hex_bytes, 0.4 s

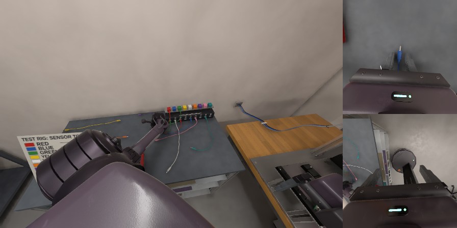R 299 346 13, 0 100 0, 24 0 -97, 110. L -164 747 516, -38 93 -1, -1 0 100, 30. Base. Head 42 45. Camera 1584, 0 71 70, 100 0 0

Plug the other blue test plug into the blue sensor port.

8008008008008008000007FA7FA7FD7F48017FDFFF800800800800800
